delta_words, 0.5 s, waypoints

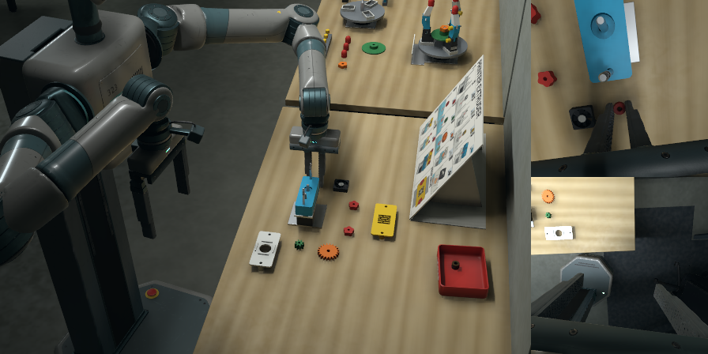R -240 970 1113, 0 100 0, -40 0 -92, 128. L 75 1313 1600, 0 100 0, -98 0 21, 21. Base. Camera 1333, -3 63 78, 100 5 0

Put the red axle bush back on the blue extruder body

R right 0 L left 1 up 91 near 2 tipaway 0 close 11
